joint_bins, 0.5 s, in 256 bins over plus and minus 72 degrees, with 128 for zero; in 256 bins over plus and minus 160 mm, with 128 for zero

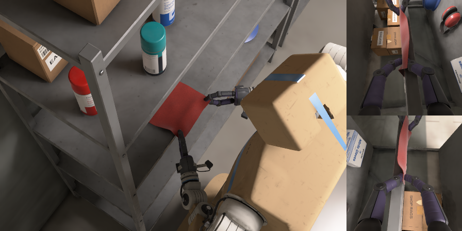R joints -18 26 -18 80 -17 36 7, 342 -193 953, 77 64 -5, 4 3 100, 0, tips 0 -7 147, 0 5 146. L joints 10 14 -80 68 36 18 29, 348 -24 951, 71 -70 -6, -3 4 -100, 0, tips 0 5 147, 0 -11 148. Torso joints 689. Camera 8 523 2578, 23 -34 -91, -83 -56 0

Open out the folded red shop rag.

128 128 128 128 128 128 128 92 128 90 138 128 173 145 128 128 128 128 128 128 128 92 128 160 132 128 97 134 128
